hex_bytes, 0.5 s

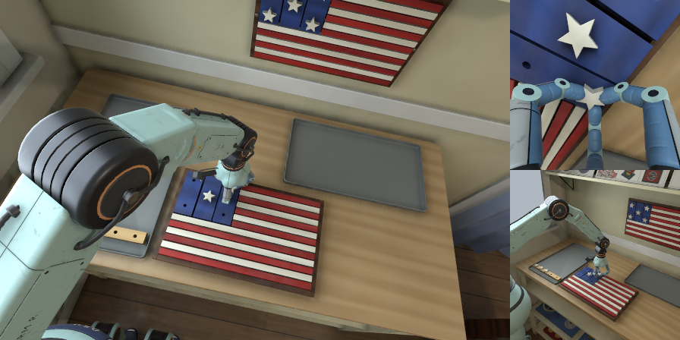R 13 780 348, 0 100 -2, 24 2 97, 19, tips 0 -21 132, 11 8 132, -15 8 132. Base. Camera 1647, 9 88 46, 99 -10 0

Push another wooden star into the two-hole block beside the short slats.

7FB7F878A7EC8147FFC858007B880386C8408017C68257FC800800800
